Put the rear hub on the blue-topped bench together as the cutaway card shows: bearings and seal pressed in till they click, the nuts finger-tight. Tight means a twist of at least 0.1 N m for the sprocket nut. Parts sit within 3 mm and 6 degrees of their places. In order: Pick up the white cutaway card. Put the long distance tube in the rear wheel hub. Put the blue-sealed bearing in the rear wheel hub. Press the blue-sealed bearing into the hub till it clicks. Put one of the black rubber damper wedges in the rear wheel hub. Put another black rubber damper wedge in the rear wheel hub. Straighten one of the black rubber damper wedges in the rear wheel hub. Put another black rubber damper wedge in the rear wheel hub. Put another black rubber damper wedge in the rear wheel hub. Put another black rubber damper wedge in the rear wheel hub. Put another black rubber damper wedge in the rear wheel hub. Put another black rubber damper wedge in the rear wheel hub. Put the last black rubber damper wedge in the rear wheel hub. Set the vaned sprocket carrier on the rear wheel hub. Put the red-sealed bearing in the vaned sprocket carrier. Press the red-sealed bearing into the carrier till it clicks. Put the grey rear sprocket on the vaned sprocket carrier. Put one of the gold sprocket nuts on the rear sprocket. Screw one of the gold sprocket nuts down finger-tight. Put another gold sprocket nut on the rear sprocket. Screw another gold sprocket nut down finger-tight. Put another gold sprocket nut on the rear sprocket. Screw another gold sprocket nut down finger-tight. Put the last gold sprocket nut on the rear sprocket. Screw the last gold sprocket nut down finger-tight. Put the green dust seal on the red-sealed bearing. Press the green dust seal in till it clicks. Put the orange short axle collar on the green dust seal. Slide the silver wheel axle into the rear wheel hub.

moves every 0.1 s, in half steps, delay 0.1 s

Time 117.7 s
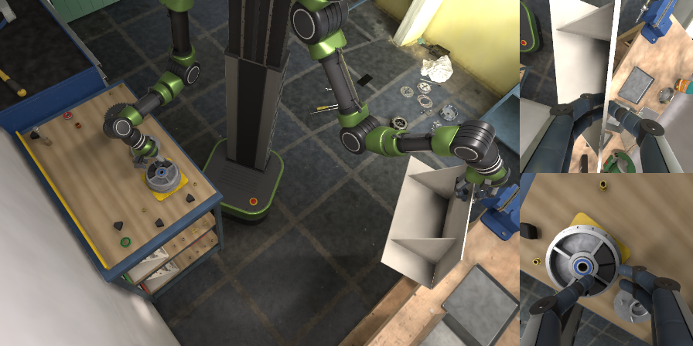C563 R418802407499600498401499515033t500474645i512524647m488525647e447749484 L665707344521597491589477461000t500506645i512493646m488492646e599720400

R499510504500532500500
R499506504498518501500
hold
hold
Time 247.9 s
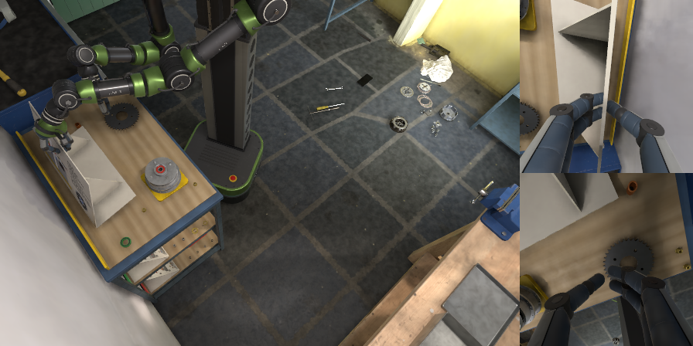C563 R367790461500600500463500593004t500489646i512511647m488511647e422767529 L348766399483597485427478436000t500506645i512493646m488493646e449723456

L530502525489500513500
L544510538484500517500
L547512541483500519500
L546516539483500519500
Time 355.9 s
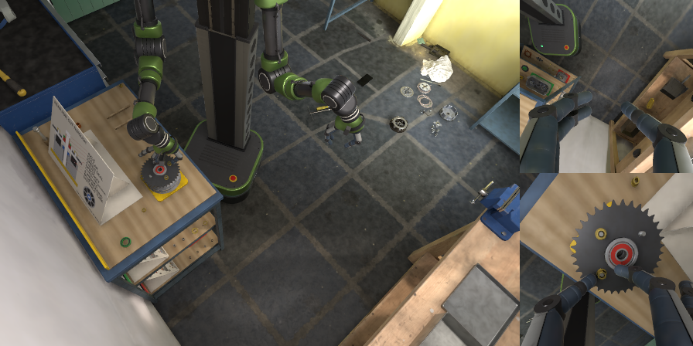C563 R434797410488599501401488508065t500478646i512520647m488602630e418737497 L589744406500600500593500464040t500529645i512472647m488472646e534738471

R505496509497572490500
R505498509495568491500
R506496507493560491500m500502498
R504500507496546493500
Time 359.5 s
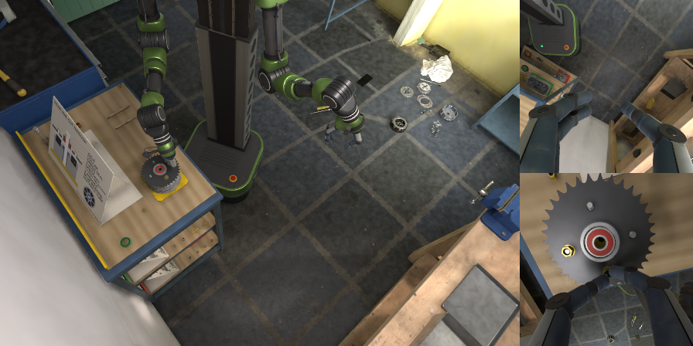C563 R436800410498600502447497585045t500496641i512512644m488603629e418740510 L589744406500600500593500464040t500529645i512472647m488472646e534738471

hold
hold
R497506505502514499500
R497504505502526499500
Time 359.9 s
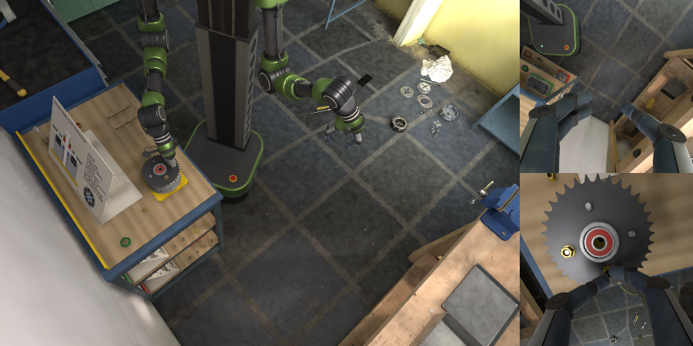C563 R436800410498600502449497586045t500496641i512512644m488603629e419740510 L590744406500600500593500464040t500529645i512472647m488472646e534738471

R497504505500524500500
R498504507500514500500
hold
hold
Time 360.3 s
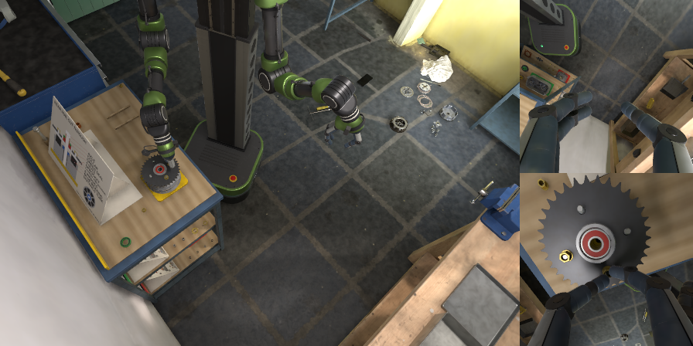C563 R436800410498600503458497591045t500496641i512512644m488603629e419740510 L589744406500600500593500464040t500529645i512472647m488472646e534738471

hold
R496504507500508500500
R497504505500516500500
R497504505500522500500
R497504505502524499500
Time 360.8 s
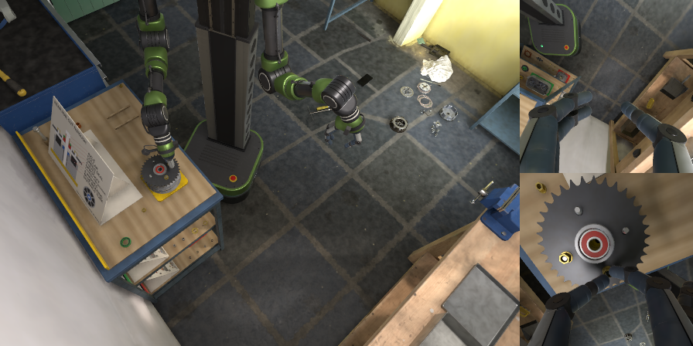C563 R436800410498600503463497593045t500496641i512512644m488603629e419740510 L590744406500600500593500464040t500529645i512472647m488472646e534738471

hold
hold
R498504507499504498500
hold
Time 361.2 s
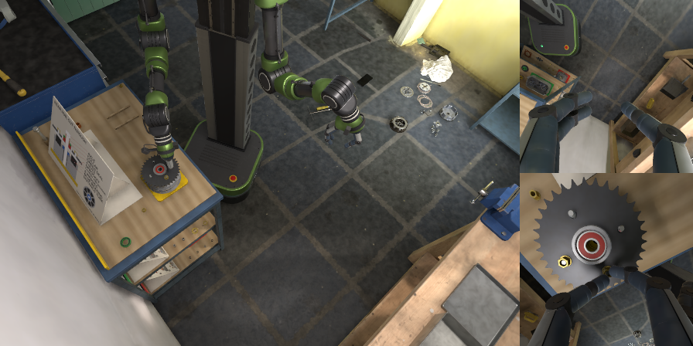C563 R436800410499600503471497596045t500496641i512513644m488603629e419740510 L590744406500600500593500464040t500529645i512472647m488472646e534738471

hold
Rt500500501i500500498
Rt500481504i500508498
Rt500480505
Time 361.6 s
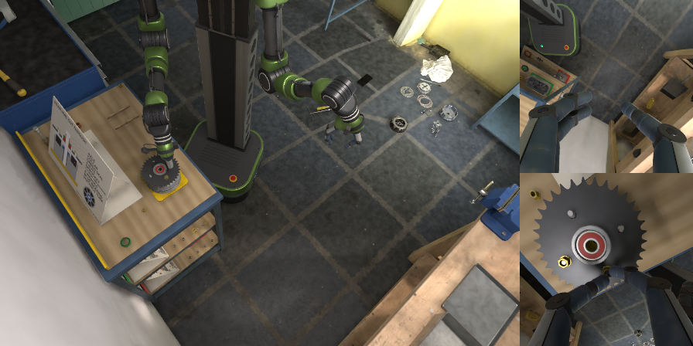C563 R436800410499600503471497596045t500495641i512513644m488603629e419740511 L589744406500600500593500464040t500529645i512472647m488472646e534738471

Rt500479505i500509499
Rt500481502i500507502
Rt500483500i500503503
R499502502t500489499i500500503
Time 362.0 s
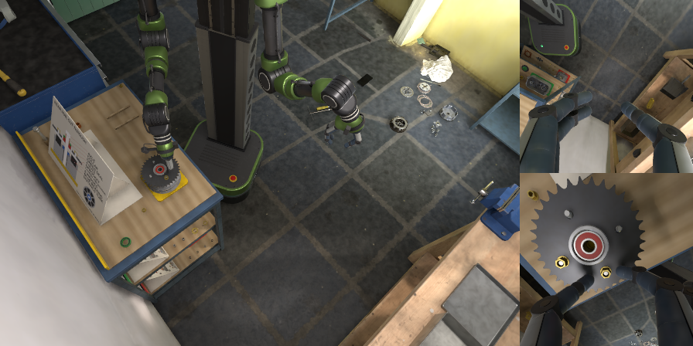C563 R436801410500600503471497596074t500471646i512522643m488603629e419740511 L589744406500600500593500464040t500529645i512472647m488472646e534738471

Rt500499499
Rt500507500i500499501
Rt500511500i500499501
Rt500511500
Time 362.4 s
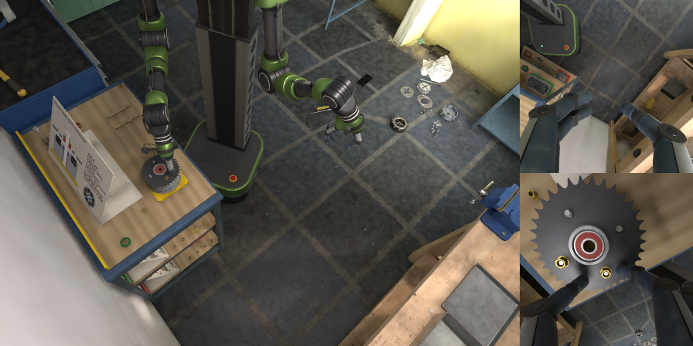C563 R436801410500600503471497596075t500470645i512522646m488603629e419740511 L590744406500600500593500464040t500529645i512472647m488472646e534738471

Rt500508500
Rt500504500
Rt500499500
Rt500497500
Rt500496500
hold
Rt500498501
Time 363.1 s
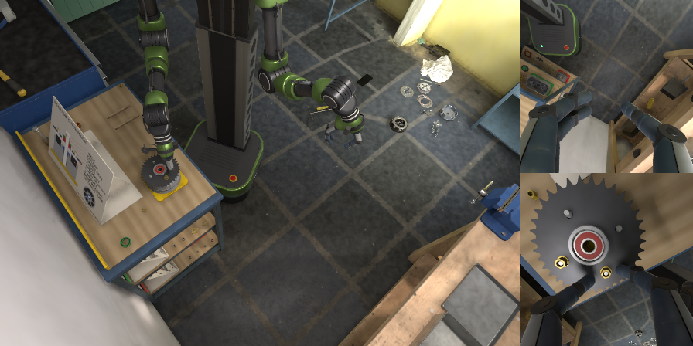C563 R436801410500600503471497596070t500474645i512521646m488603629e419740511 L589744406500600500593500464040t500529645i512472647m488472646e534738471

hold
R497494503501500502500t500501500
R495486504
R495478504502500501500
R497472503
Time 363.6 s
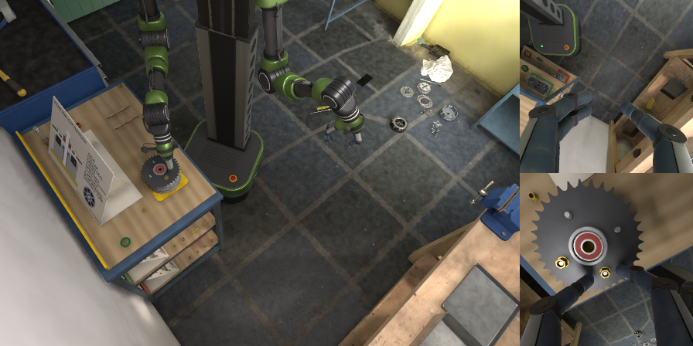C563 R436799410499600503471496596071t500474645i512521646m488603629e419740511 L589744406500600500593500464040t500529645i512472647m488472646e534738471

R499476502
hold
hold
hold
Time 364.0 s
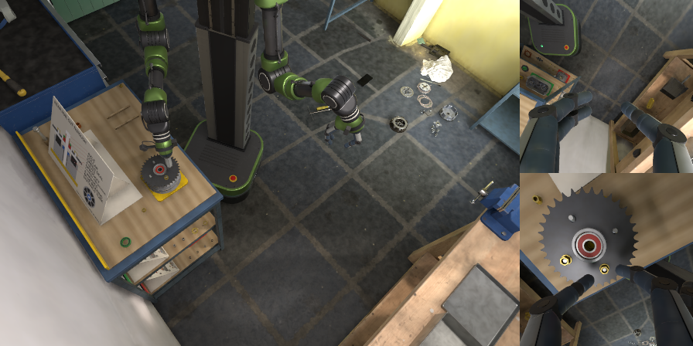C563 R436796411499600504471496596070t500474645i512521646m488603629e419740511 L589744406500600500593500464040t500529645i512472647m488472646e534738471

R499494502500494500500t500490500i500512500m500484511
R498492501500484500500t500489500i500515500m500460517
R498492501502468501500m500462515
R496496501502454501500
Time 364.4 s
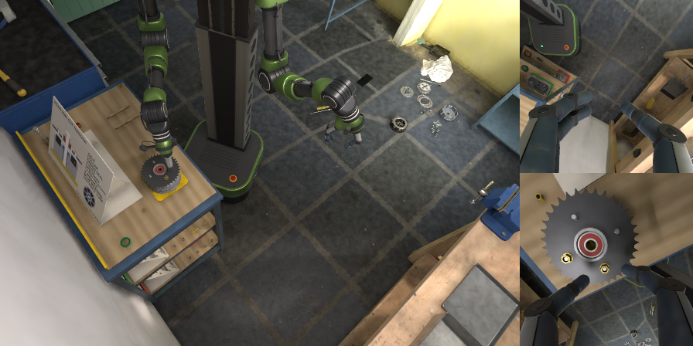C563 R436795410498600504463495593070t500465645i512533646m488570647e419740510 L589744406500600500593500464040t500529645i512472647m488472646e534738471

R494500502504442501500m500489500
R494502500505434503500m500489499
R494502500505430503500m500489499
R494500500503428503500m500488500
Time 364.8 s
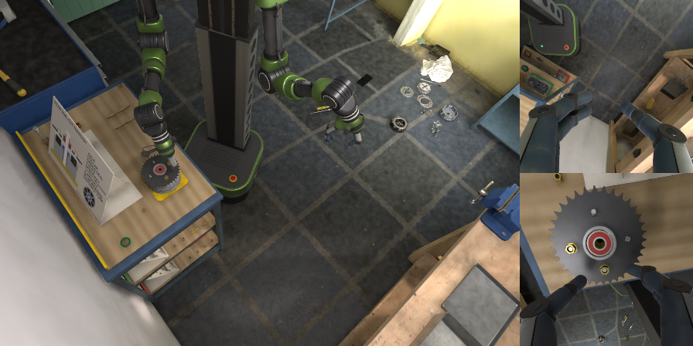C563 R435796410495600506435492576065t500464645i512536646m488556646e419739507 L589744406500600500593500464040t500529645i512472647m488472646e534738471

R494502500503428503500m500487500
R496500499503426503500m500487500
R494502502504428505500m500488500
R494502500502428506500t500504500i500497500m500499500
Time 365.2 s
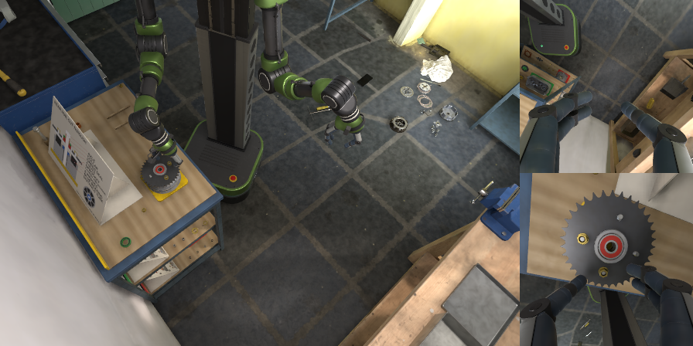C563 R434796410490599504409489540058t500464645i512536646m488541646e418738502 L589744406500600500593500464040t500529645i512472647m488472646e534738471

R494502502502428506500t500499500i500500501m500497500
R494502500501428504500t500499500m500497500
R494502502501434504500i500501500
R496504501499442504500
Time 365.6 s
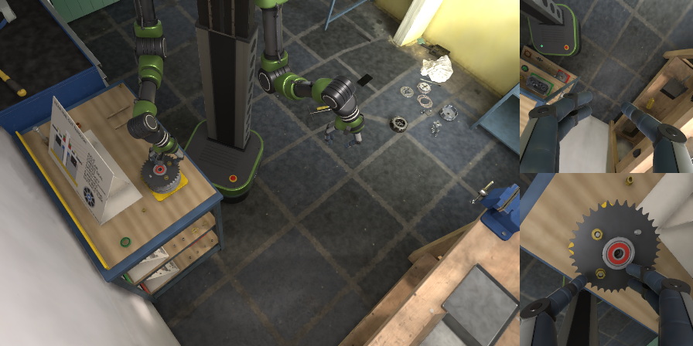C563 R433797409486599499401486497056t500464645i512536647m488537646e419737496 L589744406500600500593500464040t500529645i512472647m488472646e534738471

R499506502499458504500
R499506504501472502500
R499504502501486502500
R499502502500494500500
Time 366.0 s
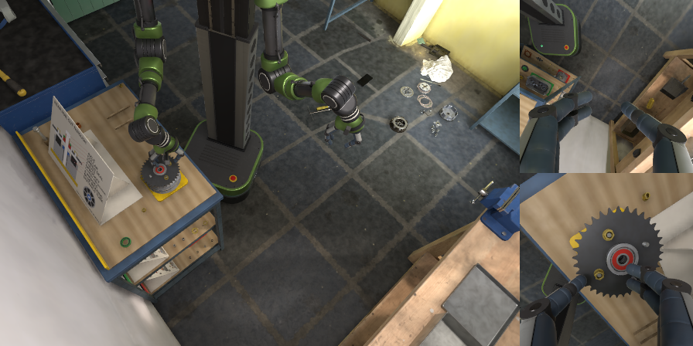C563 R433798409484599495405483472055t500463645i512536646m488536646e419736493 L589744406500600500593500464040t500529645i512472647m488472646e534738471

R499500502500498500500
hold
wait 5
Rt500516501i500518500m500488501
Rt500516500i500515500
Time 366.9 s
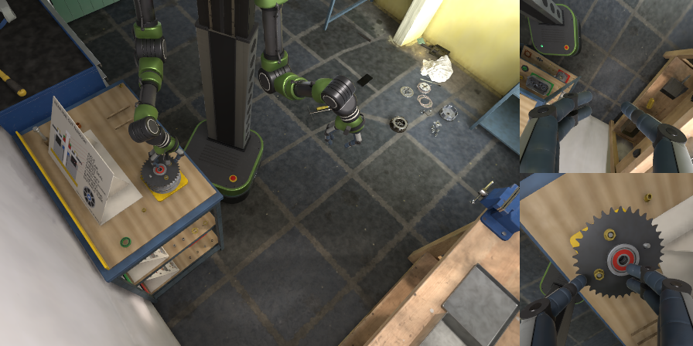C563 R433798409484599495406483471055t500464645i512536647m488536646e419735493 L589744406500600500593500464040t500529645i512472647m488472646e534738471

Ri500519499m500488500
Ri500519497m500491499
Ri500519496
Ri500519495
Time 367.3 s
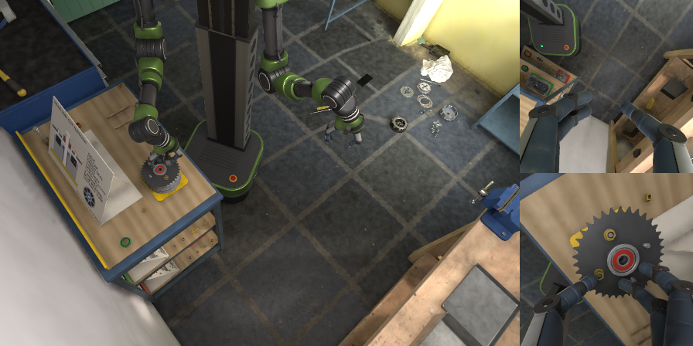C563 R433798409484599495406483471044t500479645i512556646m488523647e419735493 L589744406500600500593500464040t500529645i512472647m488472646e534738471

Ri500517495
Ri500513496
Ri500510497
Ri500508497
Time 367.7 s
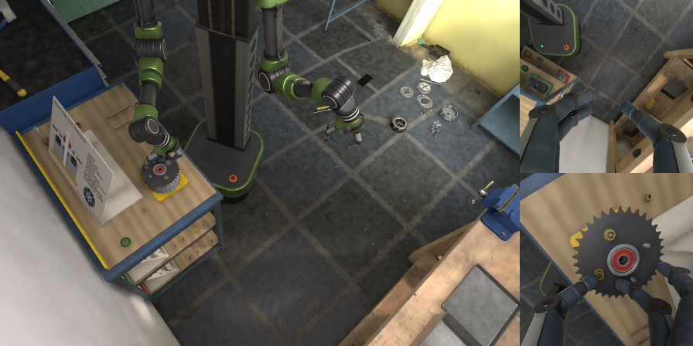C563 R433798409484599495406483471052t500479645i512578641m488520646e419735493 L589744406500600500593500464040t500529645i512472647m488472646e534738471

Ri500507497
Ri500507497
hold
R499498502500502500500i500505498
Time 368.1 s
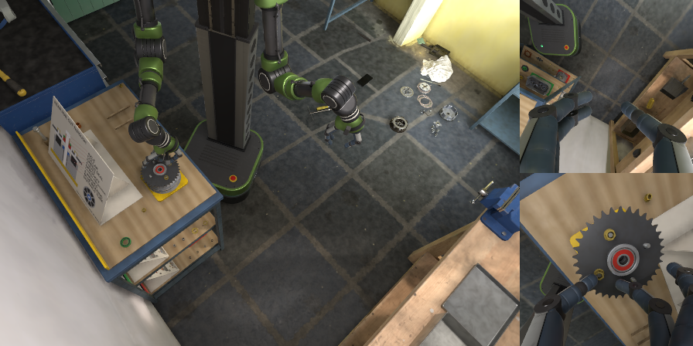C563 R433798409484599495406483471057t500479645i512586637m488520646e419735493 L589744406500600500593500464040t500529645i512472647m488472646e534738471

R499494502499508498500i500504498
R498490501501518496500i500504498
R500490500502536491500i500504498
R502492499501550487500i500504498
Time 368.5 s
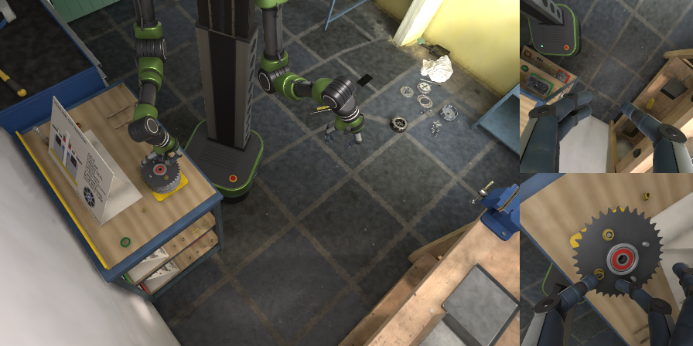C563 R433797409485599497404485477060t500479645i512592635m488520646e419736494 L589744406500600500593500464040t500529645i512472647m488472646e534738471

R504496499500558485500i500504498
R506498498500558485500i500504498
R504502499499548488500i500504498
R500504500498536492500i500504497
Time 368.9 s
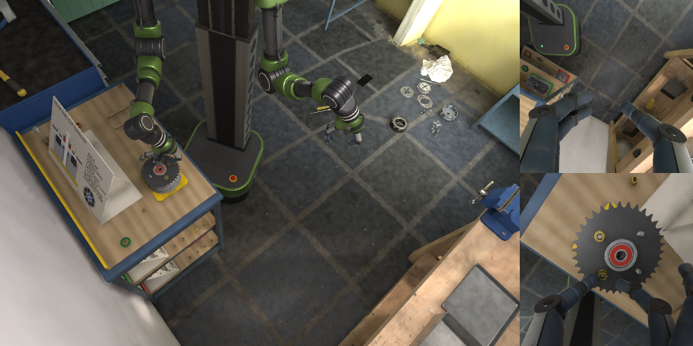C563 R434797408493600501401493511063t500479645i512598632m488520646e418737497 L589744406500600500593500464040t500529645i512472647m488472646e534738471

R500506500498520494500i500504497
R499508502i500504497
R499510502
R499512504
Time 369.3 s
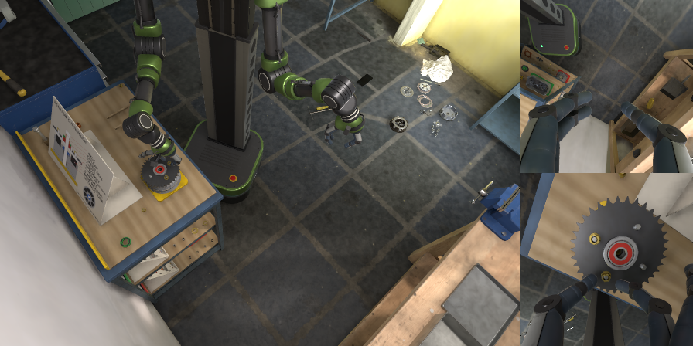C563 R434798408497600501403496523065t500479645i512602629m488520646e417737498 L589744406500600500593500464040t500529645i512472647m488472646e534738471

R499512504
R499512504
hold
hold
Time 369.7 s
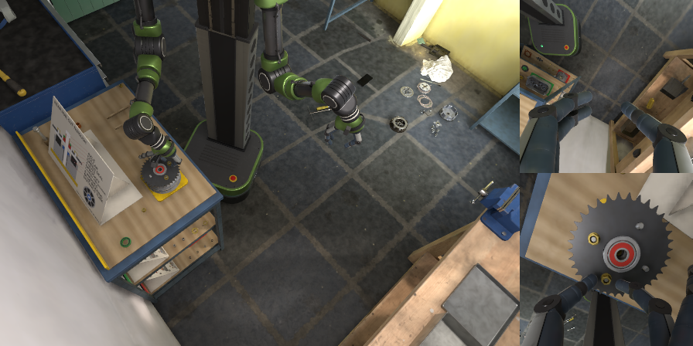C563 R434800408497600501403496523065t500479645i512604628m488520646e417737498 L589744406500600500593500464040t500529645i512472647m488472646e534738471

hold
Rt500508500m500492500
Rt500519495m500483493
Rt500520493m500483493
Rt500521491m500483492
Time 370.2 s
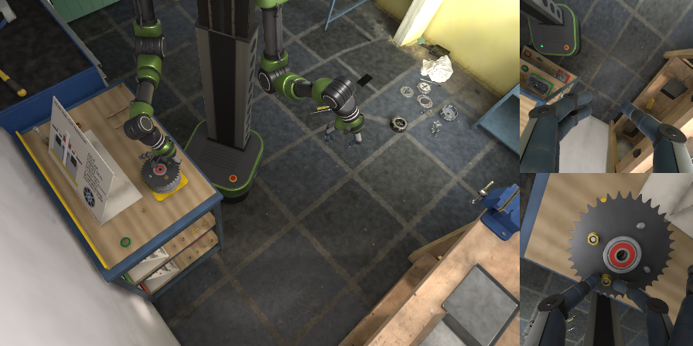C563 R434800408497600501403496523055t500486645i512604628m488513645e417737498 L589744406500600500593500464040t500529645i512472647m488472646e534738471

Rt500521488m500484491
Rt500522486
R497502503m500483491
hold
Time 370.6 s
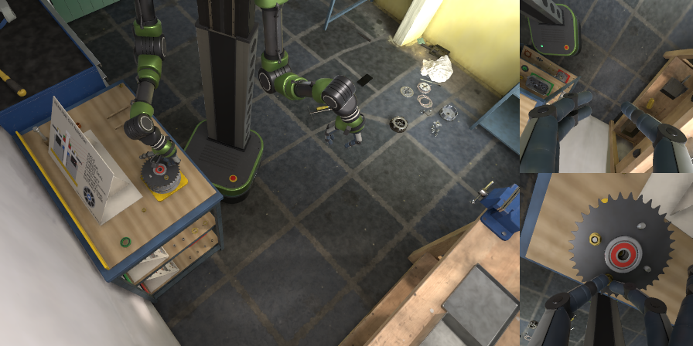C563 R435800408497600501403497523046t500495641i512604628m488511644e417737498 L590744406500600500593500464040t500529645i512472647m488472646e534738471

hold
R495502504500514500500t500520487m500481491
R495504504500526500500
R493504504500536500500
R493504504500540500500
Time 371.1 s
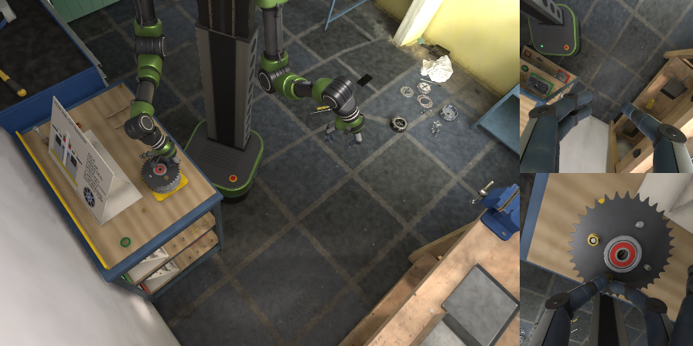C563 R435800408497600501405497532045t500495641i512604628m488512644e417738500 L590744406500600500593500464040t500529645i512472647m488472646e534738471

R493504506498540501500
R493504506498538501500
R493504506500526500500
hold
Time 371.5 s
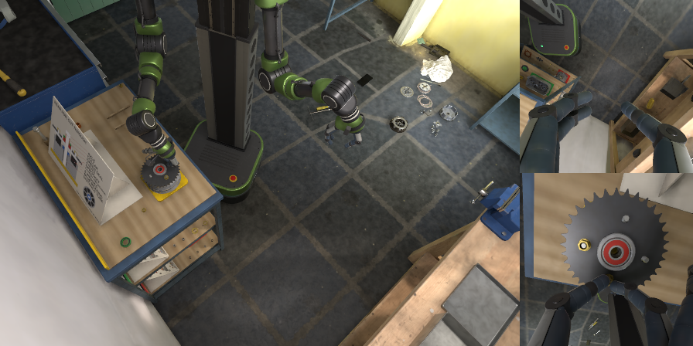C563 R434800408497600501414497551045t500496641i512604628m488512644e418738503 L590744406500600500593500464040t500529645i512472647m488472646e534738471

hold
hold
R495504505501516502500
R494504508501526502500
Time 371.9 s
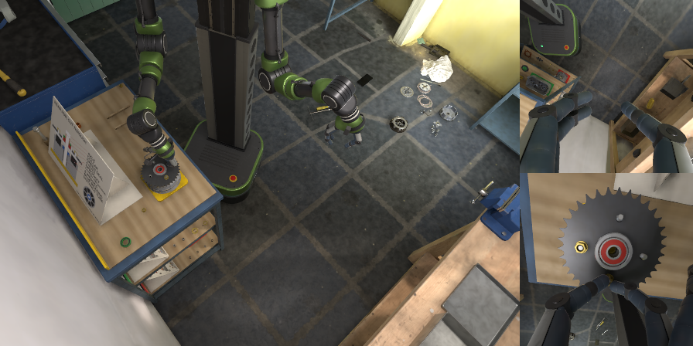C563 R434800408497600502417497556045t500496641i512604628m488511644e418738503 L590744406500600500593500464040t500529645i512472647m488472646e534738471

R496504507500524500500
R496506507
hold
hold
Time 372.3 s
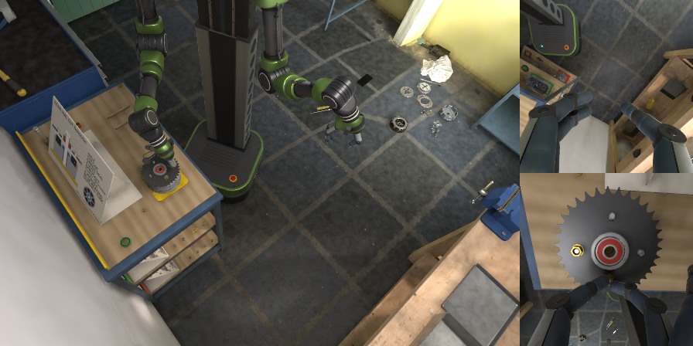C563 R434800408498600503425497565045t500496641i512604628m488511643e418739505 L590744406500600500593500464040t500529645i512472647m488472646e534738471

R496506507501516502500
R496506507501526502500
R496506507500524500500
hold
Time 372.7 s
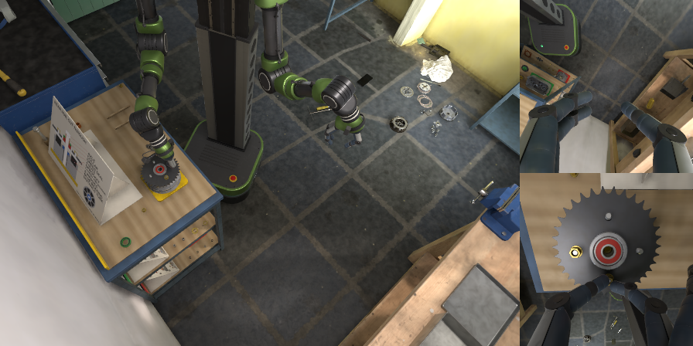C563 R434800408497600503431496572045t500495641i512604628m488512644e418739506 L590744406500600500593500464040t500529645i512472647m488472646e534738471

hold
hold
R496506507500516500500
R496506507500528500500
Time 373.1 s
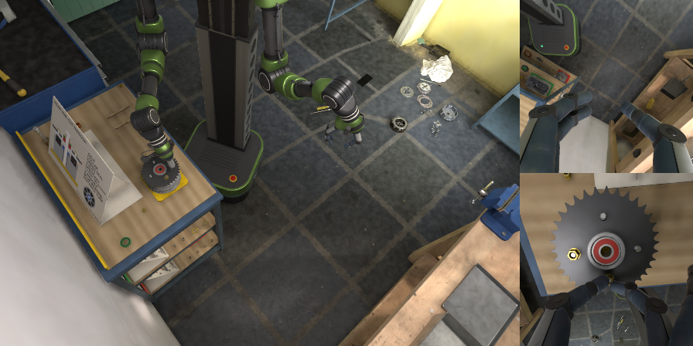C563 R434800408498600503433496574045t500495641i512604628m488512644e418739506 L590744406500600500593500464040t500529645i512472647m488472646e534738471

R496506507500526500500
hold
hold
hold
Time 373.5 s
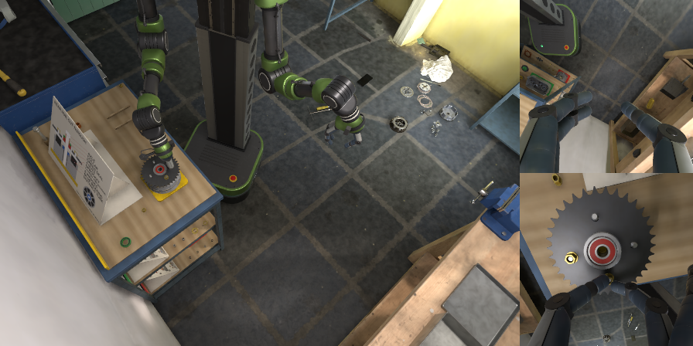C563 R434800408498600503443497582045t500495641i512604628m488513644e418739507 L590744406500600500593500464040t500529645i512472647m488472646e534738471

R496506507501514502500
R494506508501526502500
R494506508500524500500
hold
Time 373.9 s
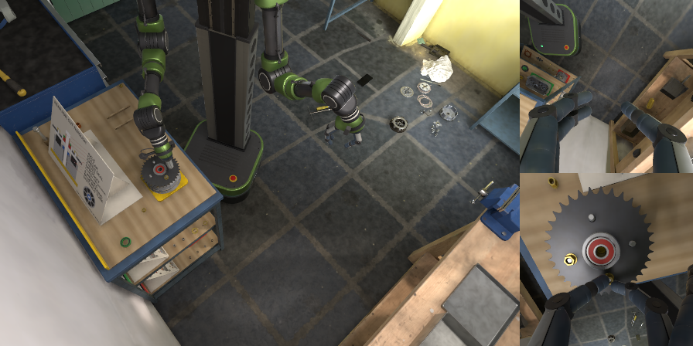C563 R434800408498600503448496586045t500496641i512604628m488513644e418739508 L590744406500600500593500464040t500529645i512472647m488472646e534738471

hold
hold
Rt500499501m500500499
Rt500480505m500509499
